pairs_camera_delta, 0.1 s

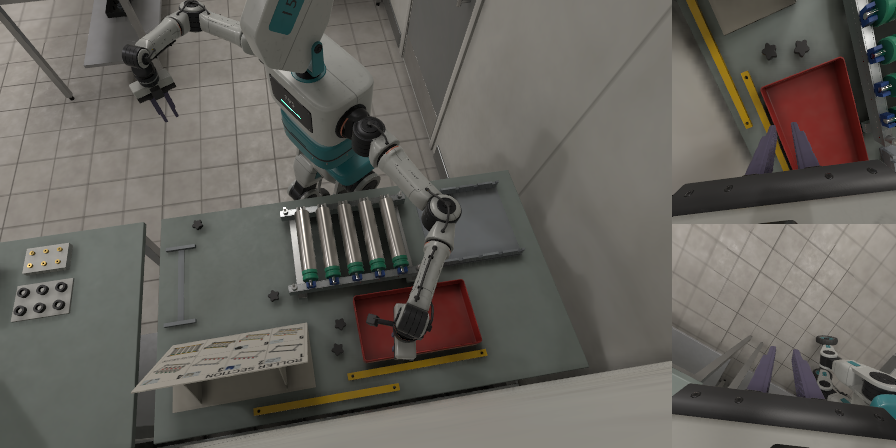R -594 -389 1424, 1 43 90, 83 -51 23, 30. L 169 329 1110, 0 45 90, 5 -89 44, 27. Base. Camera 2127, -1 -43 -90

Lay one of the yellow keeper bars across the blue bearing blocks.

R: position x=+0 y=+0 z=+0 | L: position x=+28 y=+31 z=-19 rotation rx=-1.3 ry=-3.4 rz=-8.4 | base forward=+0 left=+0 turn_left=+0.0
